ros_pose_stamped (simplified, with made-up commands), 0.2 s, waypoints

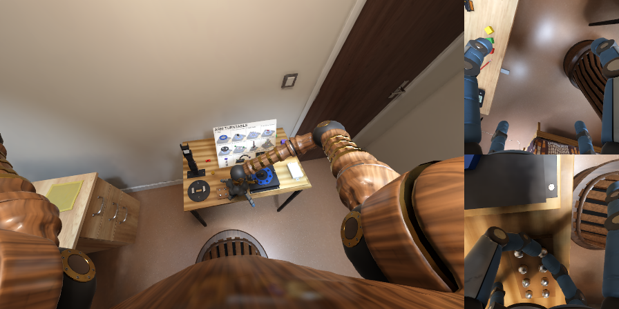R 442 -84 16, 0 0 -100, -68 73 0, 9, tips 0 -14 162, 129 0 171, 0 15 161, -127 0 173. L 0 674 420, 0 -1 -100, 95 -32 1, 195, tips 0 110 179, 110 0 179, 0 -110 179, -110 0 179. Base. Camera 106 -6 988, 54 -7 -84, -13 -99 0
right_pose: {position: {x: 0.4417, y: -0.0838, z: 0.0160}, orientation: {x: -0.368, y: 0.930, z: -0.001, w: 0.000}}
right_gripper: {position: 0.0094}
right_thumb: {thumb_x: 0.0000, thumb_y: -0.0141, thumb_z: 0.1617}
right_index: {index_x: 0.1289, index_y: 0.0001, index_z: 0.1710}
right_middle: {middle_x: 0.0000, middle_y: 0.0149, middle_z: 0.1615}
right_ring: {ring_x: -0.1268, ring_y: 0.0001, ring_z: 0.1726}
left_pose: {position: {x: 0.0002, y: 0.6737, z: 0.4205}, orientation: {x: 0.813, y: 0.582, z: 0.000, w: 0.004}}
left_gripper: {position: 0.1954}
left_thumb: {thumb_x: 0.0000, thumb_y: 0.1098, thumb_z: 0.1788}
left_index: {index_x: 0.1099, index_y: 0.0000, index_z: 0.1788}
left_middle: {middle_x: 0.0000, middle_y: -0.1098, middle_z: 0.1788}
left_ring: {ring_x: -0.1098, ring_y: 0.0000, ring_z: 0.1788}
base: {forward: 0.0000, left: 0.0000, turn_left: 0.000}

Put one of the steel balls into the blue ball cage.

right_pose: {position: {x: 0.4424, y: -0.0849, z: 0.0365}, orientation: {x: -0.367, y: 0.930, z: -0.001, w: 0.001}}
right_gripper: {position: 0.0000}
right_thumb: {thumb_x: 0.0000, thumb_y: -0.0092, thumb_z: 0.1576}
right_index: {index_x: 0.1262, index_y: 0.0001, index_z: 0.1722}
right_middle: {middle_x: 0.0000, middle_y: 0.0072, middle_z: 0.1566}
right_ring: {ring_x: -0.1298, ring_y: 0.0000, ring_z: 0.1700}
left_pose: {position: {x: 0.0001, y: 0.6736, z: 0.4205}, orientation: {x: 0.813, y: 0.582, z: 0.000, w: 0.004}}
